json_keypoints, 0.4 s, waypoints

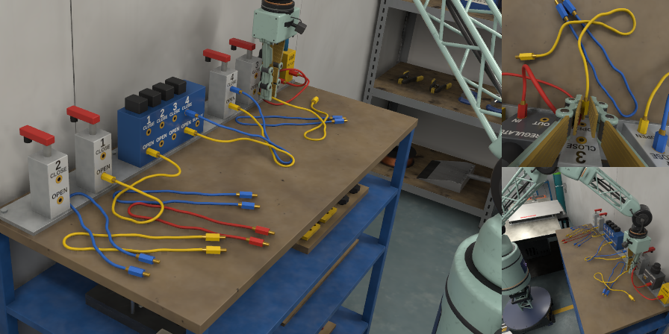R 838 -478 62, 0 0 -100, 0 100 0, 15. Base. Camera -28 1145 823, 42 -77 -48, -85 -52 9
{"arm": {"points": [838.5, -478.9, 182.0, 838.1, -496.1, 61.9, 838.2, -460.9, 62.1]}, "base": [0.0, 0.0, 0.000]}

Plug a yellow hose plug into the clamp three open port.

{"arm": {"points": [846.8, -479.0, 182.8, 846.3, -488.7, 62.8, 846.4, -468.3, 62.9]}, "base": [-0.2, 0.0, -0.001]}
